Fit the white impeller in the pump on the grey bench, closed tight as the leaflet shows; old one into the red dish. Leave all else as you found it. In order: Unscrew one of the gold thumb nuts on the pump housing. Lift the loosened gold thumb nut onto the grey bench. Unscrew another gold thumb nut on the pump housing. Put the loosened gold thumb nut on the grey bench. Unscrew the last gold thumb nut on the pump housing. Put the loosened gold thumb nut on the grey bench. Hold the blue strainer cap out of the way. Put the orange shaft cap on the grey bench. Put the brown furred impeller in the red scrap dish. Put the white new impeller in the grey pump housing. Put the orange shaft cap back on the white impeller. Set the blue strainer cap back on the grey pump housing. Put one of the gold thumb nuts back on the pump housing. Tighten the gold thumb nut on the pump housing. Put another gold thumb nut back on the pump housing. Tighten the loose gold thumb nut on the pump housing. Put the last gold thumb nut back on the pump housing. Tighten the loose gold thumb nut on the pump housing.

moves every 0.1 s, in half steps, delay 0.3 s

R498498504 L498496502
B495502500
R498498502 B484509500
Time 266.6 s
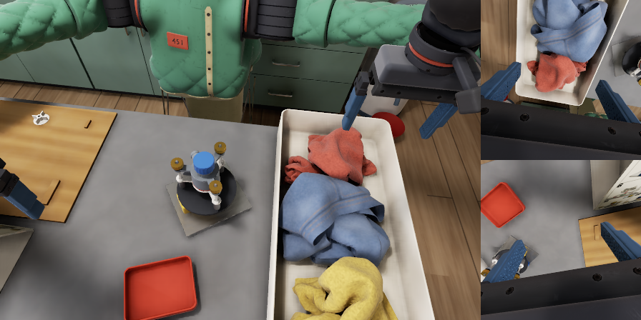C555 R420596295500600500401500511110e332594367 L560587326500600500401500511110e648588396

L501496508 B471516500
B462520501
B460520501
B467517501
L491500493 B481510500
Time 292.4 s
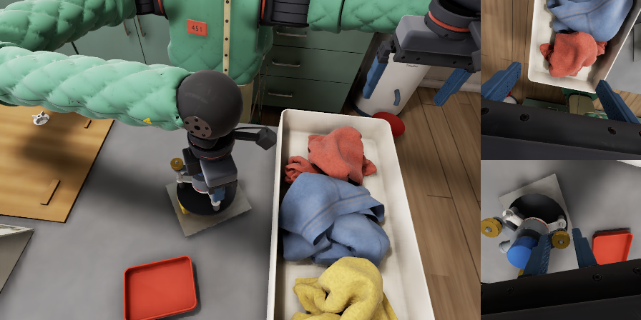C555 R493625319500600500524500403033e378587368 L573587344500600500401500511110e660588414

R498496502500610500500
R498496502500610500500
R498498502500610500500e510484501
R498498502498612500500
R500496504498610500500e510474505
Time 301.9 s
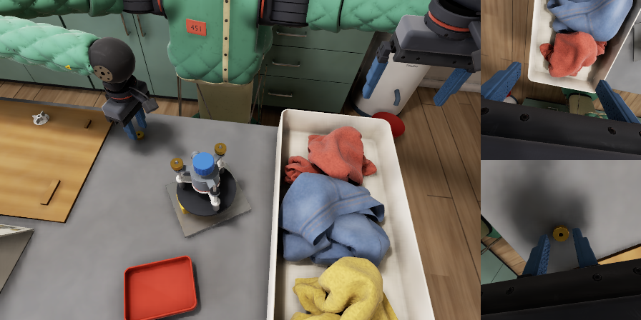C555 R440650376499600500461500408034e319589411 L572587344500600500401500511110e660588414

R570414458500614500500e575422453
R570416458500614500500e576422459
R570414456500616498500e579418467
R574416457500616498500e585416470
R576426455498614500500e589420472
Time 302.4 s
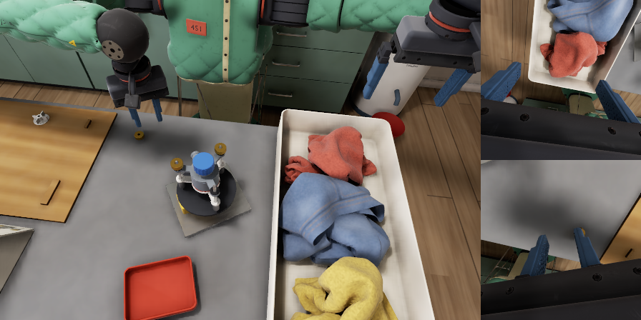C555 R454631367499600500405499470036e331572404 L573588344500600500401500511110e660588415

R583442451498616500500e599424469
R589464446498616500500e607432468
R591480444500612500500e614442466
R589492446500604498500e611452468
R574496455498588498500
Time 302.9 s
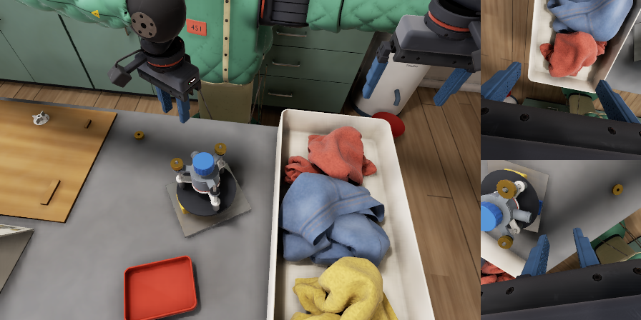C555 R474613355500600501425499567036e353550398 L573587344500600500401500511110e660588414

R551498468498562500500
R528500484498536500500
R511498495498516500500
R500496500
hold
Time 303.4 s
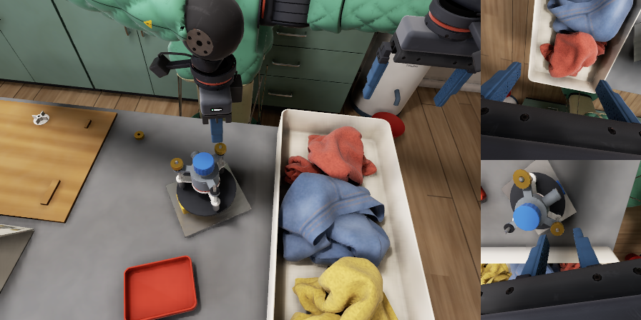C555 R494612344500600501492499600036e377537393 L573587344500600500401500511110e660588414

hold
R500510502
R500522500
R498536498
R498542498
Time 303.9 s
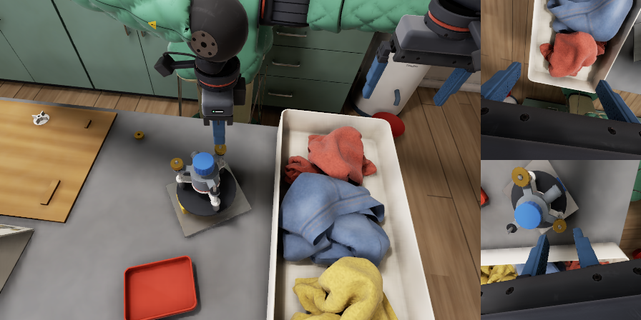C555 R494612343500600500496500600036e379536393 L572587344500600500401500511110e660588414

R498542500e510520481
R498532502
R500522504
R498514504
R498508502
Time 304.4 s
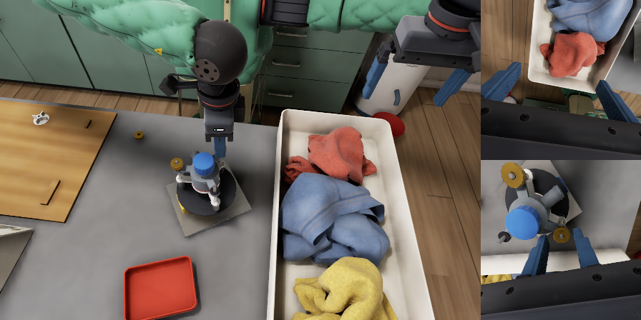C555 R494622342500600500495500600036e380539390 L572588344500600500401500511110e660588414

hold
hold
R498496502500500498464
hold
hold
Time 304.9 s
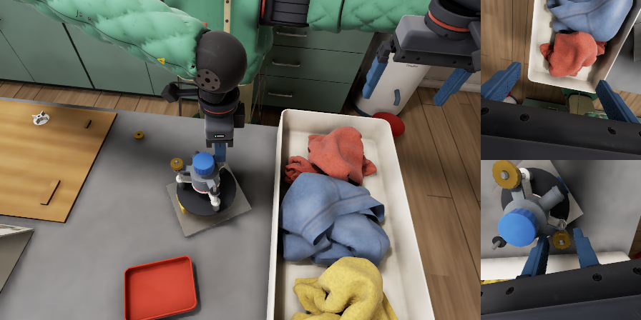C555 R495625342500600500495500600036e380540389 L572587344500600500401500511110e660588414

hold
R498498502500494500500
R498498502500458500500
R498498502500416500500e493546471
R498496502500394500500
R498496502500388500500
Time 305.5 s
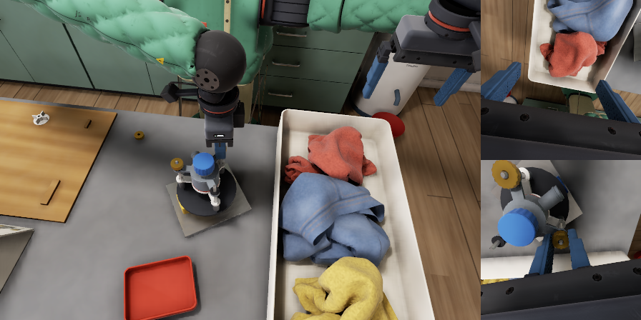C555 R495625342500600501494499600022e380541389 L573587344500600500401500511110e660588414

R498496502500388500500e491558469
R498496502500390500500
R498496502500390500500e496552474
R498496502500390500500
R498496502500388500500e500552474
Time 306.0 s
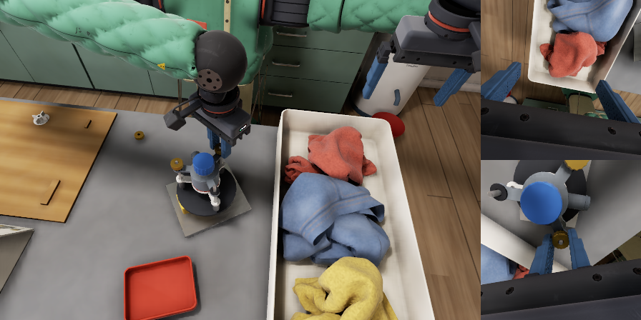C555 R495625342500600501420499560022e376553383 L572587344500600500401500511110e660588414

R498496502500390500500
R498496502500390500500e500548478
R498496502500392500500
R498496502500392500500e500544482
R498496502500388500500
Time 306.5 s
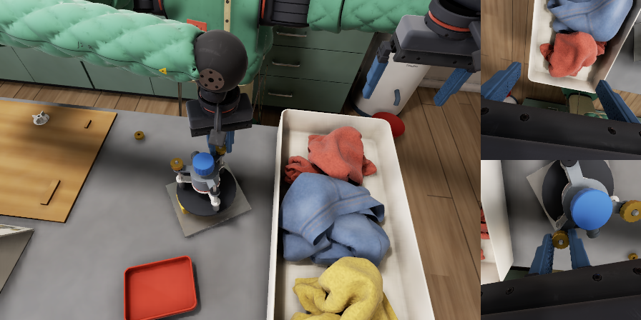C555 R495625342499600500406500467022e373564378 L572587344500600500401500511110e660588414

R498496502500390500500e504542482
R498496502500390500500
R498496502500390500500e505540484
R496496502500390500500
R496496502500388500500e509540485
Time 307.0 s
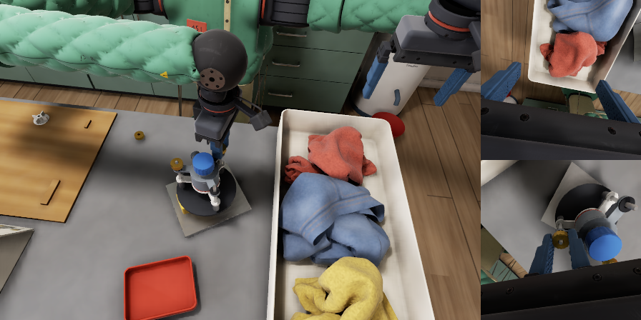C555 R495625342500600500475500403022e372574374 L572587344500600500401500511110e660588414

R498496500500390500500
R498496500500390500500e509534487
R498496500500390500500
R498496500500388500500
R498496500500390500500e509532489
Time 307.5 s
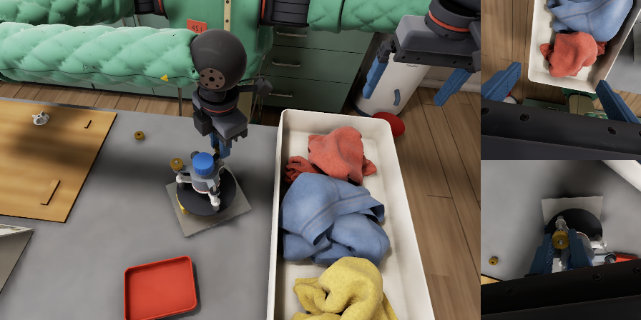C555 R495625342500600500566500425022e372583371 L573587344500600500401500511110e660588414

R498496500500390500500
R498496502498390500500
R498496502498392500500e507532491
R498496502498398500500
R498496502500432500500
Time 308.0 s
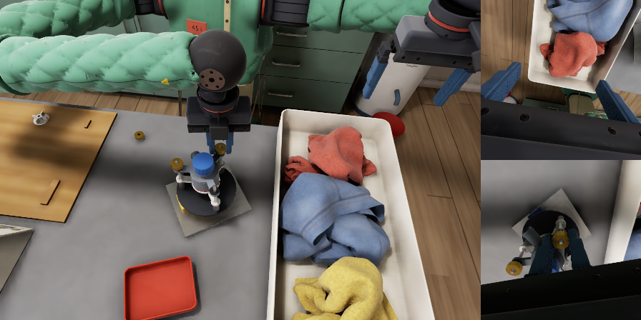C555 R495625342500600500599500515022e373591369 L572587344500600500401500511110e660588414

hold
hold
hold
R498498502500500500514
R498498502500500500511
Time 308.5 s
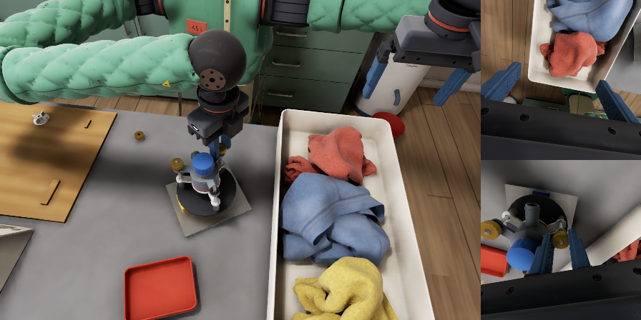C555 R495625342500600500567500574022e374596368 L572587344500600500401500511110e660588414

hold
R498496502
R498496502498524500500
R498496502498566500500e502484502
R498498504500598500500
R500496504500608500500
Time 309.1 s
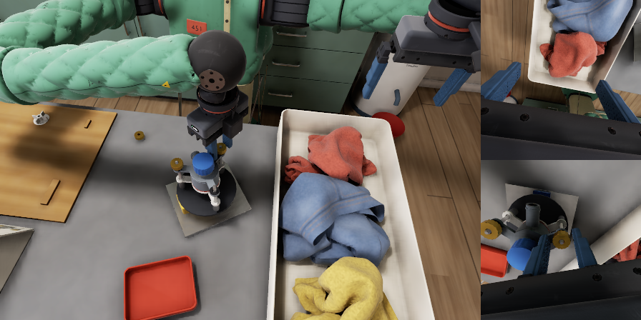C555 R495625342500600500567500574033e374596368 L572587344500600500401500511110e660588414

R500498502500610500500e504480502
R500496502500610500500
R498496502500610498500e504474504
R498498502500610500500
R498496502500610500500
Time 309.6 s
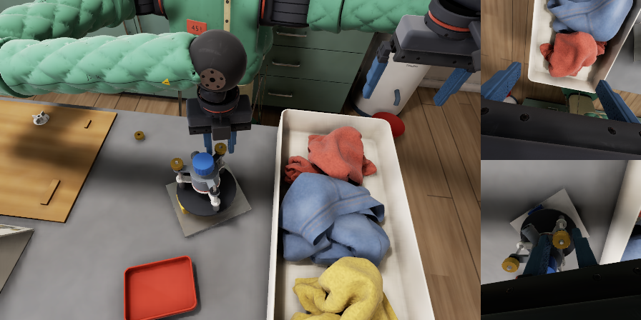C555 R495625342500600500600500504033e373590369 L572587344500600500401500511110e660588414

R498498504500608500500e506476505
R498496502498608500500
R500494502498608500500e505470507
R500496504500612500500
R498496504500612498500e505472507
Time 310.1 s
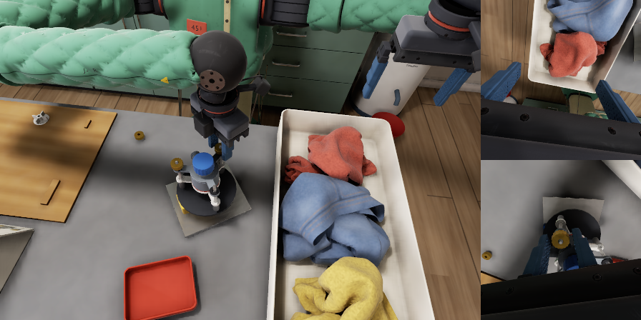C555 R494625342500600500559500419033e372583372 L572587344500600500401500511110e660588414

R498498502500610500500
R498496502500610500500e509468507
R500498502500612500500
R498496502500612498500e509466509
R498498504500608498500
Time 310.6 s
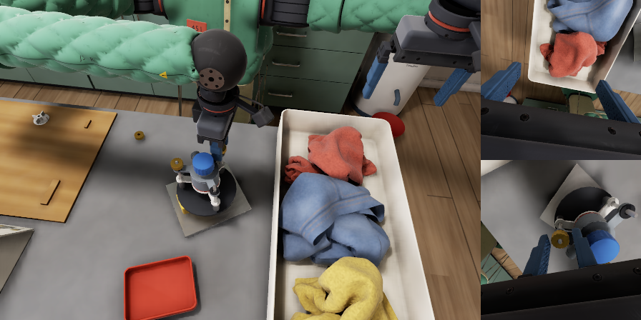C555 R494625342500600500466500406033e372574374 L572587344500600500401500511110e660588414

R498496504500608500500e511466511
R498496504500610500500
R500496502500608500500e515464511
R500496502500610500500
R498496502500610500500e519460512
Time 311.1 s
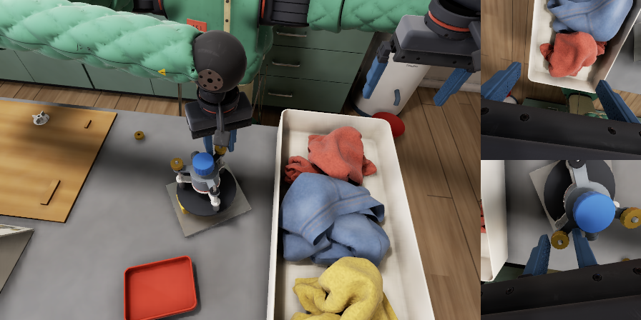C555 R494625342500600501403500477033e373563378 L572587344500600500401500511110e660588414

R498498502498586500500
R498496502498544500500
hold
hold
R498498502500500500467
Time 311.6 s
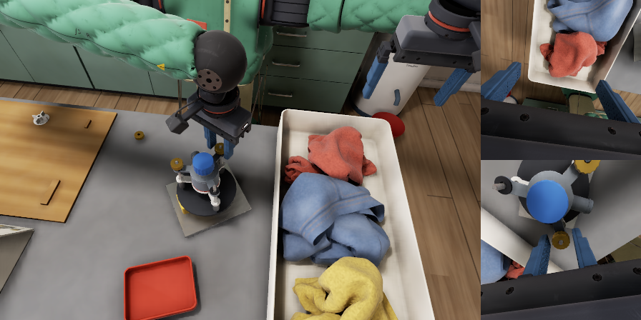C555 R495625342500600500423499564033e376552383 L572587344500600500401500511110e660588414

hold
hold
hold
hold
hold
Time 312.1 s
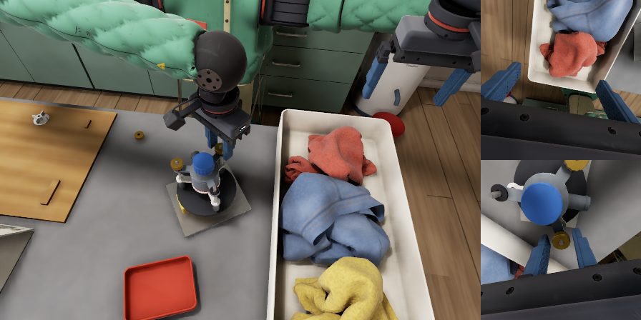C555 R495625342500600500427500568029e376552383 L572587344500600500401500511110e660588414

R498496504500476500500
R498496504500434500500e498536480
R498496504500402500500
R498496504500392500500e496554474
R498496504500390500500
R498496502500390500500e500550476
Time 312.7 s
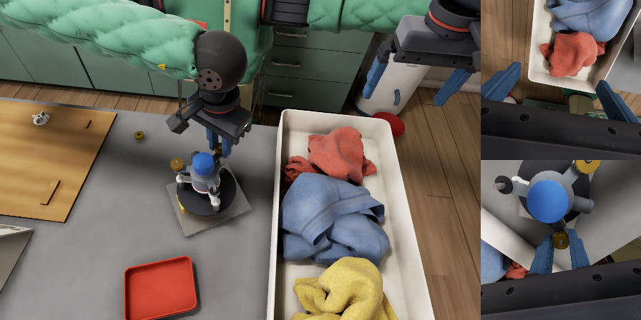C555 R495625342500600500414500551022e375554382 L573587344500600500401500511110e660588414

R498496502502390500500
R498496502502390500500e502548478
R498496502500390500500
R498496502500388500500e502544482
R496496502500390500500
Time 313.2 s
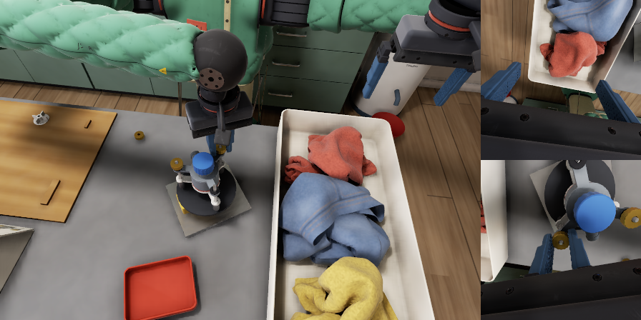C555 R495625342500600500409500458022e373566377 L572587344500600500401500511110e660588414

R496496500500390500500e506542482
R496496500500388500500
R496496500500390500500e507540485
R496496500500390500500
R498496500500390500500e505538486
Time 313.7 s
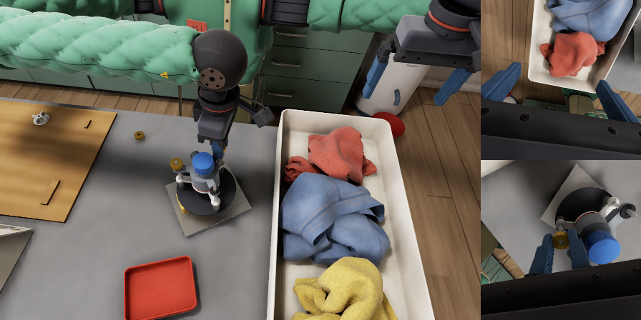C555 R495625342500600500484500401022e372576374 L573587344500600500401500511110e660588414

R498496498500390500500
R498496498500390500500e509534487
R496496498498390500500
R496498500498392500500
R496498500498390500500e509534489
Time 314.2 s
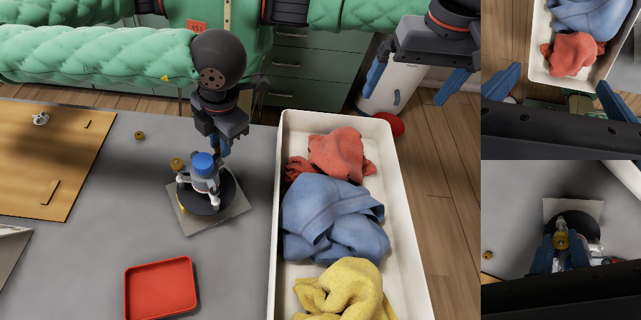C555 R495625343500600500573500432022e372585371 L572587344500600500401500511110e660588414

R496496500498390500500
R496496500498390500500e509528491
R496496500498392500500
R498496500500414500500
R498496500500454500500
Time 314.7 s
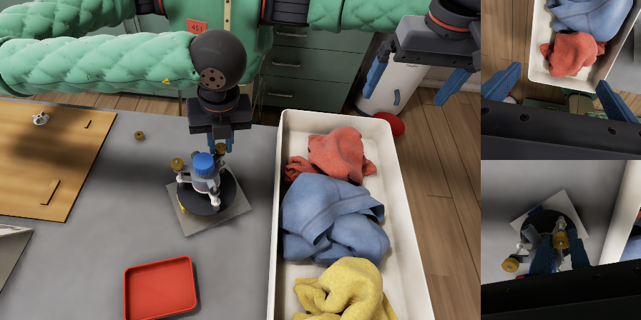C555 R495625343500600500597500524022e373592369 L573587344500600500401500511110e660588414

hold
hold
hold
R496496500498500500515
R496496500498500500511
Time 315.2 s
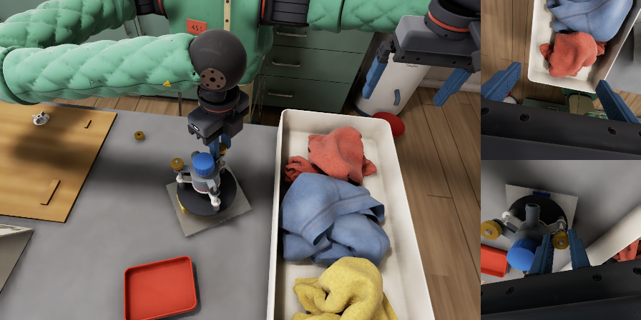C555 R495625342500600500567500574022e374596368 L572587344500600500401500511110e660588414

hold
hold
hold
hold
R500498502500524500500e504498498
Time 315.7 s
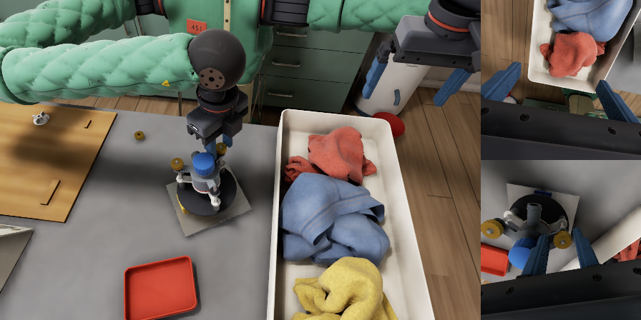C555 R494625342500600500567500574033e374596368 L572587344500600500401500511110e660588414

R500498502500566500500
R498496502500598498500e500480504
R498496504500610498500
R498496504500612500500
R500498502500610500500e506476503
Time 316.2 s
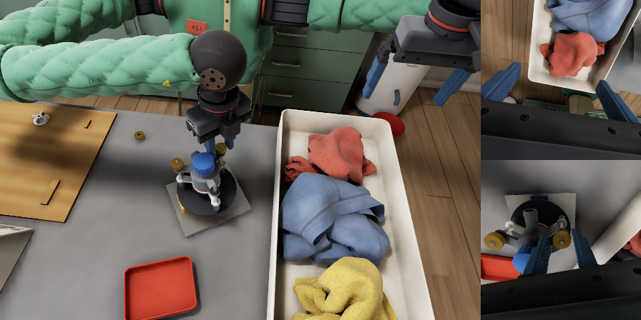C555 R495625342500600500586500551033e374595368 L572587344500600500401500511110e660588414

R500496502500610500500
R498496502500610500500
R500496502500610500500e506480503
R498496502500610500500
R498496504500608500500e506474505
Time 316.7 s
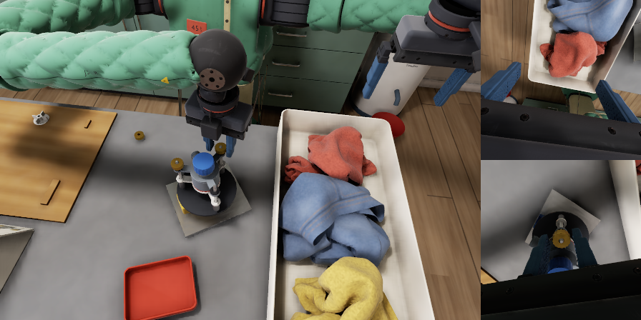C555 R495625342500600500590500457033e373587370 L573587344500600500401500511110e660588414

R498498504498608500500e505470507
R498498502500612500500
R500496502500610500500e510472505
R500496502500612500500
R498496504500610500500e505468509
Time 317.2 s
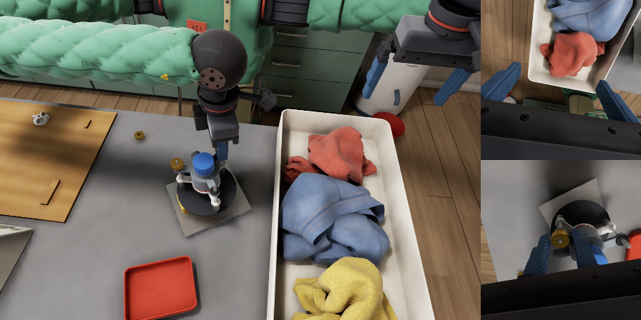C555 R495625342499600499515500401033e372579372 L572587344500600500401500511110e660588414

R498498504500610498500
R498496502498608500500e509466509
R500496502500610500500
R500496502500608500500e513466509
R498498502500612500500
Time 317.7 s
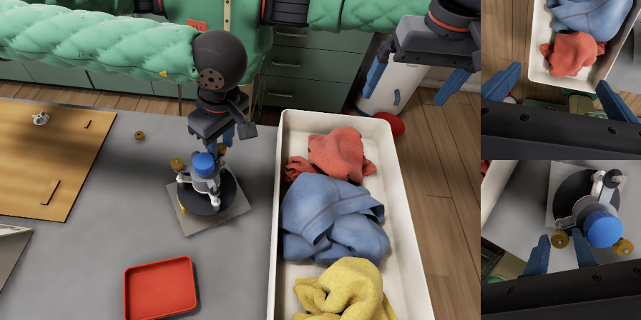C555 R495625342500600500425500434033e373570375 L572587344500600500401500511110e660588414

R498496502498610500500e513464511
R498496502498610500500e515462511
R500496504500610498500e517458514
R500498504500586498500
R498496502500544500500
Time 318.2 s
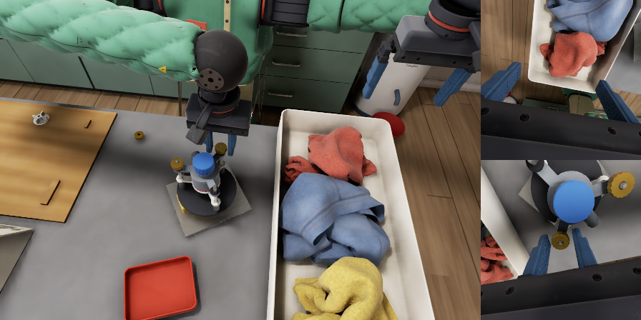C555 R495625342499600500403499525033e374560380 L572587344500600500401500511110e660588414

hold
hold
R498496504500500500467
hold
hold
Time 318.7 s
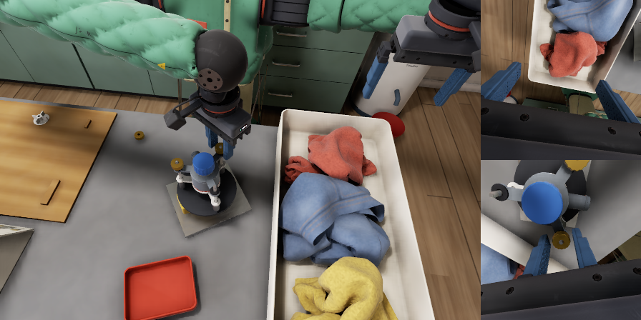C555 R495625342500600501426499568033e376552383 L572587344500600500401500511110e660588414

R498498502
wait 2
R500498502498476500500
R500498502500434498500
R498498502500402498500e496550476
R498498502500390498500
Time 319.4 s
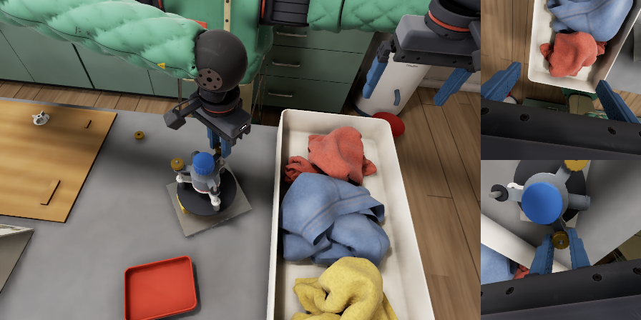C555 R495625342500600501427499568022e376552383 L572587344500600500401500511110e660588414

R498498502500390500500
R498498502500390500500e500552476
R498498502500390500500
R498498502500388500500e502548478
R496498502500390500500
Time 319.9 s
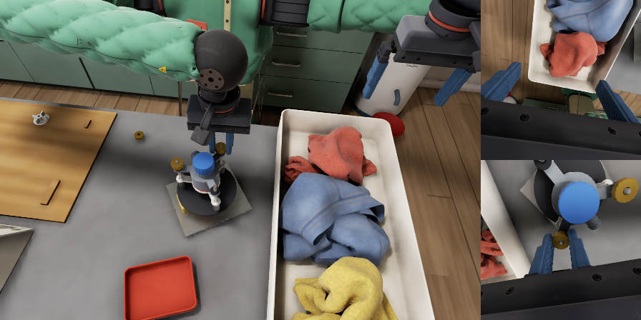C555 R495625342500600501400500496022e374562379 L573587344500600500401500511110e660588414

R496498502500390500500e502544482
R496498502500390500500
R496498502500390500500e501542484
R496498500500390500500
R496498500500388500500e505540484
